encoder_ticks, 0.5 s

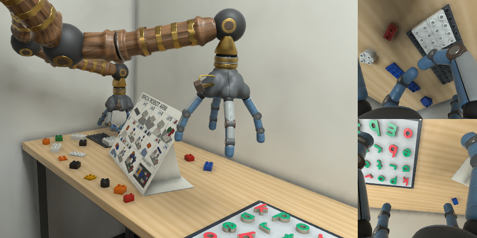R joints -73 50 77 95 -50 -103 -103, 630 25 269, 0 0 -100, 0 100 0, 195, tips 0 -110 179, 109 0 179, 0 109 179, -109 0 179. L joints -65 -49 81 79 50 -76 20, 313 773 52, 0 0 -100, -67 -74 0, 7, tips 0 14 159, 141 0 162, 0 -12 158, -140 0 163. Torso joints 584. Base. Camera 429 -851 540, 10 96 -25, 99 -9 5
1219,2621,2925,3132,1477,876,876,195,0,-110,179,109,0,179,0,109,179,-109,0,179,1310,1495,2973,2947,2615,1183,2274,7,0,14,159,141,0,162,0,-12,158,-140,0,163,584,0,0,2048

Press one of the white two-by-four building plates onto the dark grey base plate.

1219,2621,2926,3135,1478,875,874,195,0,-110,179,109,0,179,0,109,179,-109,0,179,1071,1435,3069,2714,2709,1235,2103,40,0,29,163,146,0,157,0,-30,162,-146,0,158,584,0,0,2048
